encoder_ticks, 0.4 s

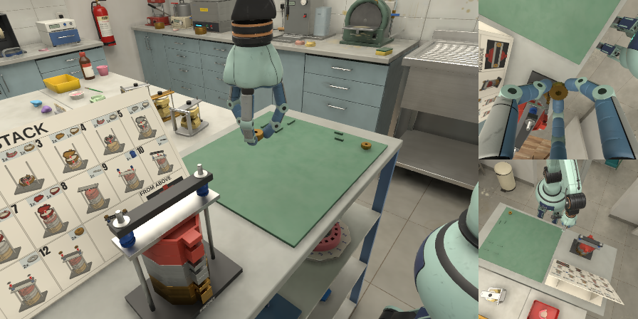R joints -35 5 102 -5 68 -140, 350 234 238, 1 -1 -100, -100 6 -1, 23, tips 0 -19 146, 17 10 147, -17 10 146. Torso joints 280. Base. Camera 49 588 476, 59 -61 -53, -74 -67 -5
1647,2100,3205,1987,2818,460,23,0,-19,146,17,10,147,-17,10,146,280,0,0,2048

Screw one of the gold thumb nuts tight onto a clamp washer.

1543,2202,3014,1986,2914,409,8,0,-6,140,1,0,138,-2,2,137,280,0,0,2048
